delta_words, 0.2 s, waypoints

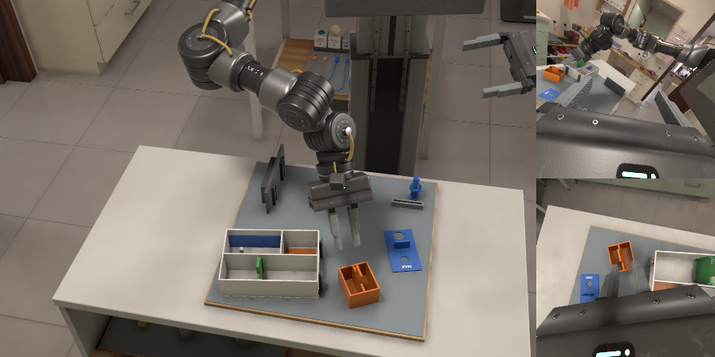R 88 942 804, 12 83 -54, -98 0 -22, 23. L 364 764 1081, -99 7 -13, -14 -27 95, 110. Camera 1918, -4 69 72, 100 6 0

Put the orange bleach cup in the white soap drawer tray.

R right 10 down 1 ccw 1 L left 1 tipaway 0
